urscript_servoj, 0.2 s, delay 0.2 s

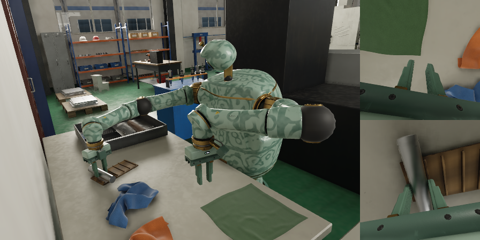R joints 99 17 -89 43 -126 105 64, 685 -206 37, 0 0 -100, -95 -33 0, 32. L joints 127 55 -107 124 134 -102 -1, 441 231 130, 0 0 -100, 99 -15 0, 24. Torso joints 212. Base. Camera 838 777 570, -48 -82 -32, -85 52 -7
servoj([1.7363, 0.3038, -1.5518, 0.7581, -2.1919, 1.8262, 1.1195]) # right
rq_move(180) # right
servoj([2.2126, 0.9641, -1.8611, 2.1576, 2.3303, -1.7823, -0.0119]) # left
rq_move(199) # left
set_torso([0.212])
set_base([0.000, 0.000, 0.0000])

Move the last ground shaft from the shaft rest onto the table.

servoj([1.8356, 0.3765, -1.5705, 0.9395, -2.1930, 1.9329, 1.1659]) # right
rq_move(253) # right
servoj([2.2126, 0.9648, -1.8612, 2.1591, 2.3296, -1.7819, -0.0112]) # left
set_base([0.000, 0.000, 0.0002])
